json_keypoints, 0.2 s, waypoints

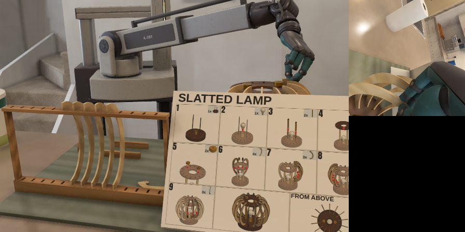R 626 543 1163, 21 -37 -90, 86 51 -1, 0, tips 15 44 120, 23 55 121, 6 52 121, -8 29 63, -17 31 57. Base. Camera 1697 202 1412, -95 1 -30, 2 100 -3
{"arm": {"points": [600.3, 587.6, 1271.4, 617.2, 537.5, 1163.2, 634.4, 547.7, 1163.0], "thumb": [15.4, 43.8, 119.7], "index": [23.2, 55.1, 121.2], "middle": [5.9, 51.9, 120.6], "ring": [-7.9, 29.2, 63.2], "little": [-16.6, 31.2, 57.2]}, "base": [0.0, 0.0, 0.000]}

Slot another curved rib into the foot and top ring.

{"arm": {"points": [600.4, 587.6, 1271.2, 617.3, 537.5, 1163.0, 634.5, 547.7, 1162.8], "thumb": [15.7, 41.0, 119.9], "index": [22.9, 57.6, 122.4], "middle": [5.9, 54.8, 120.8], "ring": [-7.9, 29.2, 64.2], "little": [-16.3, 30.8, 58.3]}, "base": [0.0, -0.2, 0.000]}
